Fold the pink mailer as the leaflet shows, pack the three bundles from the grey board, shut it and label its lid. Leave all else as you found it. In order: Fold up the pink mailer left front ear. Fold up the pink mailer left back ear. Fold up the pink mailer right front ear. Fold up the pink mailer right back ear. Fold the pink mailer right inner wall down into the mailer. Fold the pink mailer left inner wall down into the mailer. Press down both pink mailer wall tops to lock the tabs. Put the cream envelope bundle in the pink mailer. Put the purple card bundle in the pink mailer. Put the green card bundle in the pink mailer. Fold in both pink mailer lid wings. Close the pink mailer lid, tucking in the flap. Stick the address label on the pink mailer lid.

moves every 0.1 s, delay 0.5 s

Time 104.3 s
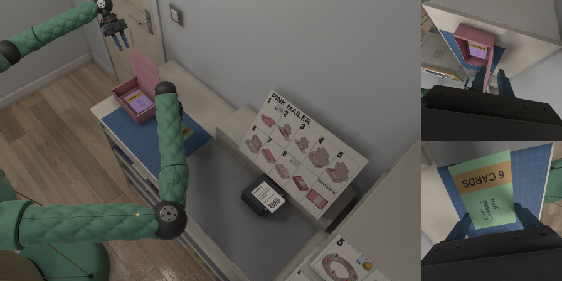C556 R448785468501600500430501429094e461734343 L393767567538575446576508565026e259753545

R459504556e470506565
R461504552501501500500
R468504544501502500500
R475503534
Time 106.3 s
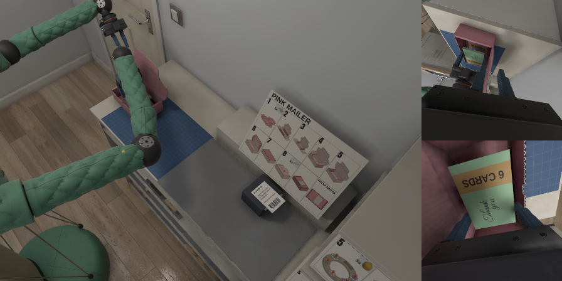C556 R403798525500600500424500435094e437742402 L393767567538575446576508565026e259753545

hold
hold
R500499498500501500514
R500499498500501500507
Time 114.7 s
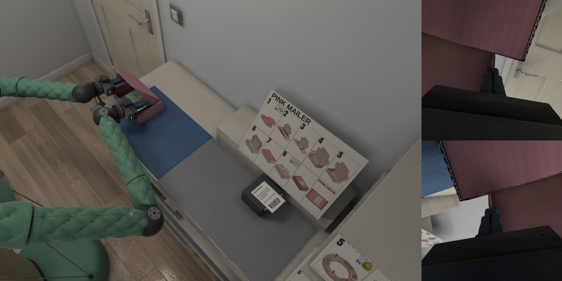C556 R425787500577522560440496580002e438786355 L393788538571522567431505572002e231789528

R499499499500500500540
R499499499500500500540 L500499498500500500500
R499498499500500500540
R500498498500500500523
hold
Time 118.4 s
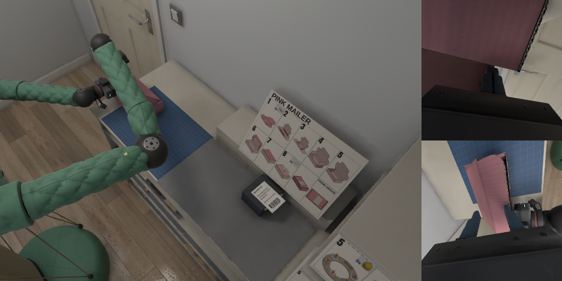C556 R401766514517598514426522436053e446728392 L392789538572516568431505572002e229792525

R509508507
hold
R501500500
hold
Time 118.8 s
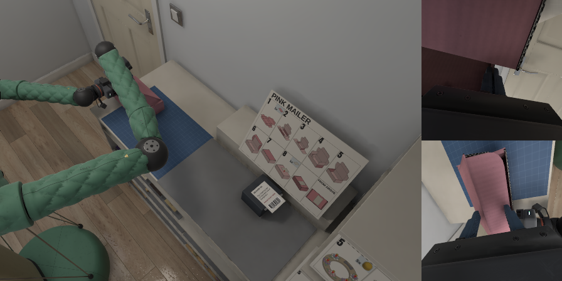C556 R403774516517598514426522436053e445731392 L392789538571517568430504572002e230791526

hold
R501499500501500499474
hold
R500499499
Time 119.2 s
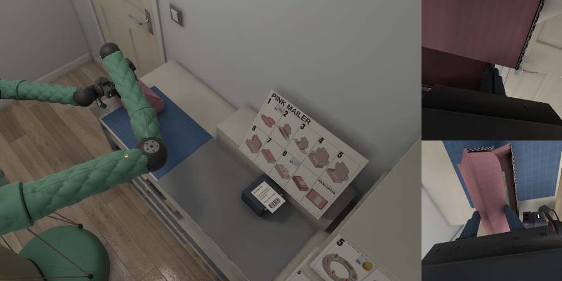C556 R406777518517598514426522436053e444733393 L392789539571517568430504572002e230791526

hold
hold
hold
hold
hold
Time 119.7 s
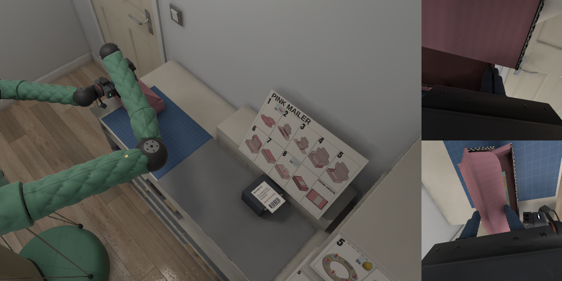C556 R406777518518597514427523436036e445733393 L392789538571517568430504572002e230791525

L500499499499500501515
L500499499499500501512
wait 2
L500498498500500500500
L500498498
L496497495
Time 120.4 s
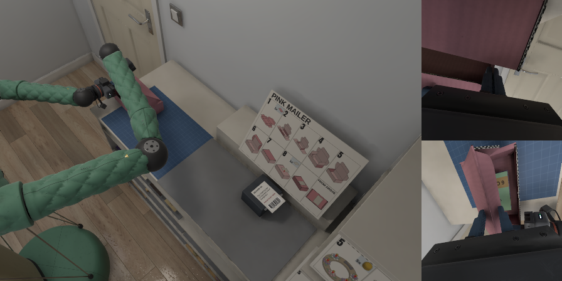C556 R406777518518597515427523436028e445733393 L392789538572517568431504572002e229791525

L487495487500501500500
L476493478501502502500e483493501
L465491472501503505500e473484505
R499501498502500499500 L462489475501506511500e469471511
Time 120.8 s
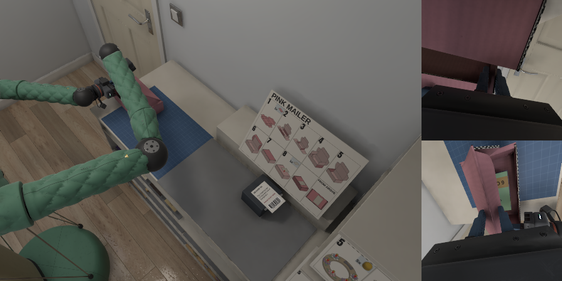C556 R406777518518597515427523436028e445733393 L392789538572517568431505572014e229791526

R496505496505500495500 L470488489501511521500e475452522
R493510493509500490500 L481488504501514529500e487441529
R493515492512500487500 L486488511501515532500
R493518491513500485500 L487488514501516533500
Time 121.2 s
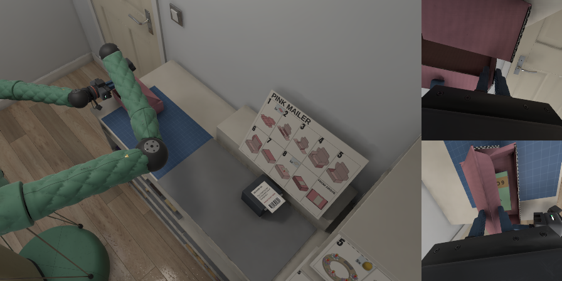C556 R406777518518597515427523436028e445733393 L385787532573518566432503573014e221787526

R494519492513500485500 L489488515500516533500
R494518493513500486500 L491489515499517532500
R496515495511500488500e498509500 L496490514499519531500
R497512497509500490500e497508502 L502491514499520529500
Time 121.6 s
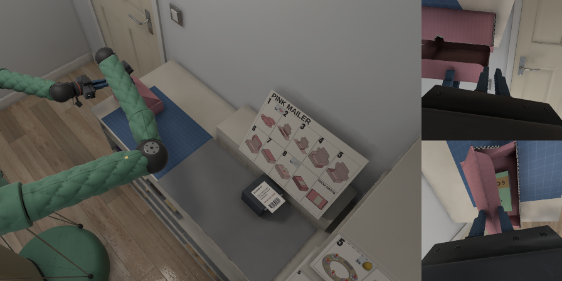C556 R404779517526594522429534438028e446734391 L373784528573537557445484582014e213771534

R498508498507500493500e497508502 L509493513497522527500
R498506497505500496500e497507502 L516496513496524526500
R499503498502500498500 L522499513495526524500
R499500498 L526501512493527522500
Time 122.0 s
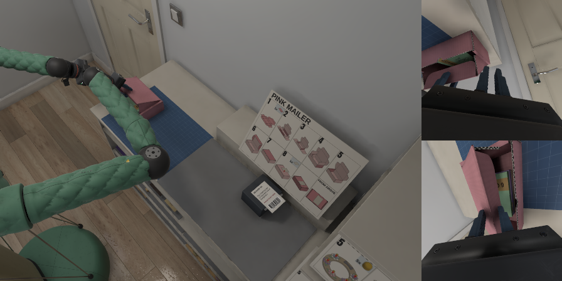C556 R401788514548578541441563449028e447738387 L368779536556573539486463592014e216747544

L527501512493527522500
L524499511494524519500
L519498509495519515500
L511497506498512509500
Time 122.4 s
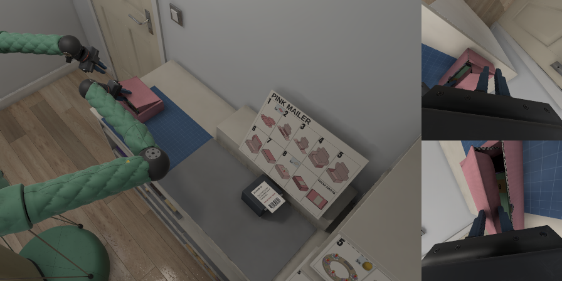C556 R400791514555569547448572455029e446740387 L373778543532593519533470589014e234740549

L504497501500505504500
L500498499500501501500
hold
hold
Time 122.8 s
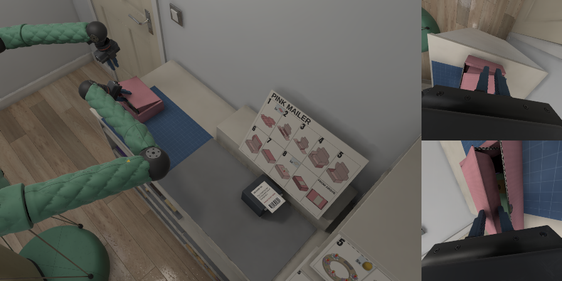C556 R400791514555569547448572455028e446740388 L384779549506600502570495571014e257737550

hold
hold
R501500498
L500499498
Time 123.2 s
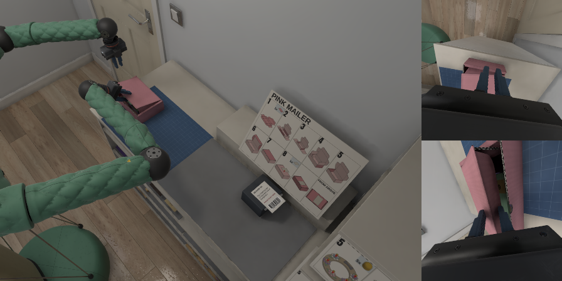C556 R400791514555569547448572455028e446740388 L385778550500600500576500565014e260737549

R501500499
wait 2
R499501497499500502522
R497502495496500504500
R495503494492500509500
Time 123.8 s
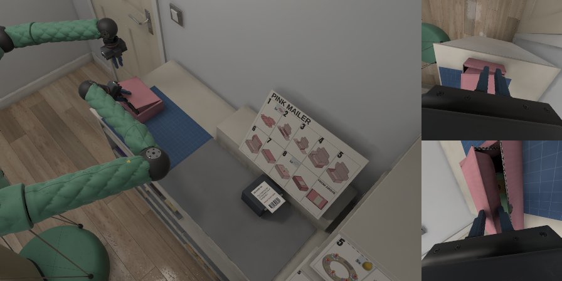C556 R400791513555569547448572455028e446740387 L386779550500600500576500565014e260737549

R493501493488500514500
R494500494486500517500
R495498495484500518500
R496500495484500517500
R497502496485500517500
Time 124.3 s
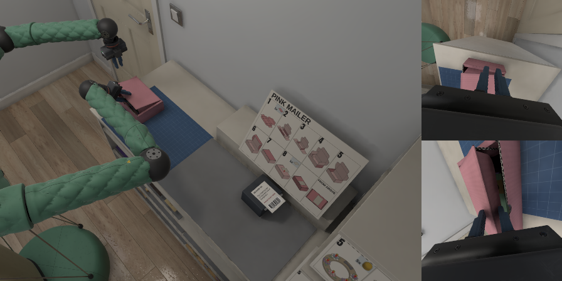C556 R400792513553572545446570453030e446740387 L386779550500600500576500565014e260737549

R497504496486500517500
R498505497487500515500e492509510
R499507497489500512500e492507511
R499507498492500509500
